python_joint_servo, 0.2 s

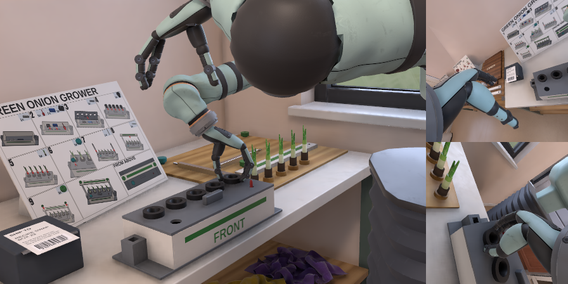R joints 63 39 -68 69 -127 133 -8, 427 -193 88, -2 7 -100, -100 1 2, 33, tips 14 15 104, 20 61 105, 6 61 105. L joints 72 48 -43 119 104 -131 119, 457 115 335, 0 0 -100, -100 0 0, 81, tips 13 10 103, 18 -89 104, 3 -90 105. Torso joints 358. Base. Camera 294 807 421, 16 -96 -25, -99 -16 -5
right.servo_j([1.099, 0.676, -1.183, 1.202, -2.211, 2.317, -0.134])
right.gripper.move(0.033)
right.move_thumb(0.014, 0.015, 0.104)
right.move_index(0.020, 0.061, 0.105)
right.move_middle(0.006, 0.061, 0.105)
left.servo_j([1.249, 0.837, -0.754, 2.082, 1.807, -2.288, 2.076])
left.gripper.move(0.081)
left.move_thumb(0.013, 0.010, 0.103)
left.move_index(0.018, -0.089, 0.104)
left.move_middle(0.003, -0.090, 0.105)
torso.move(0.358)
base.move(0.000, 0.000, 0.000)

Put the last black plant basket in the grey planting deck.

right.servo_j([1.096, 0.672, -1.186, 1.192, -2.211, 2.314, -0.140])
right.gripper.move(0.034)
right.move_thumb(0.014, 0.014, 0.104)
right.move_index(0.020, 0.062, 0.105)
right.move_middle(0.006, 0.062, 0.105)
left.servo_j([1.248, 0.834, -0.754, 2.076, 1.805, -2.288, 2.071])
